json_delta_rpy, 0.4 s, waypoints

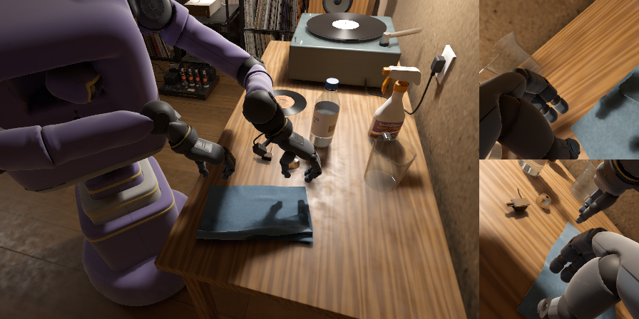R 422 252 64, 0 0 -100, 53 85 0, 33, tips 17 16 106, 26 64 107, 7 64 107. L 529 424 58, 1 -1 -100, -60 -80 1, 32, tips 17 -17 105, 26 -64 106, 7 -64 106. Camera 883 89 566, -65 33 -69, 48 87 -4

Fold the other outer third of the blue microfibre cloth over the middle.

{"right": {"position": {"x": -1.2, "y": 7.4, "z": -4.4}, "rotation": {"roll": -0.1, "pitch": 0.1, "yaw": 0.1}, "thumb": {"thumb_x": 0.2, "thumb_y": 0.0, "thumb_z": -0.4}, "index": {"index_x": 0.0, "index_y": 0.0, "index_z": 0.2}, "middle": {"middle_x": 0.0, "middle_y": 0.0, "middle_z": 0.2}}, "left": {"position": {"x": -2.1, "y": 0.8, "z": -1.0}, "rotation": {"roll": 0.2, "pitch": 0.5, "yaw": 5.4}, "thumb": {"thumb_x": 0.1, "thumb_y": 0.2, "thumb_z": 0.0}, "index": {"index_x": 0.0, "index_y": -0.3, "index_z": 0.8}, "middle": {"middle_x": 0.0, "middle_y": -0.3, "middle_z": 0.8}}}
